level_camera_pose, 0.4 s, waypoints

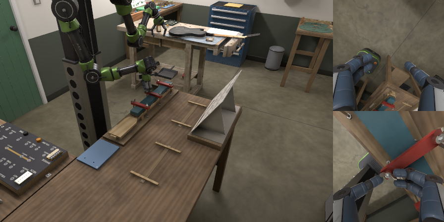R -125 823 1423, 0 100 0, 46 0 -89, 19, tips 0 -19 130, 12 17 130, -12 17 130. L -56 640 2073, 0 100 0, 100 0 2, 71, tips 0 45 145, 12 -43 146, -12 -44 146. Base. Camera 1787, 1 57 82, 100 -2 0
R469706606500600500546500411019t500500500i500500500m500500500 L486660768500600500600500502071t500500500i500500500m500500500 B500500500

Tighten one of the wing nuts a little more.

R469706606500600500535500406003t500511494i500491497m500492497 Lt500501499
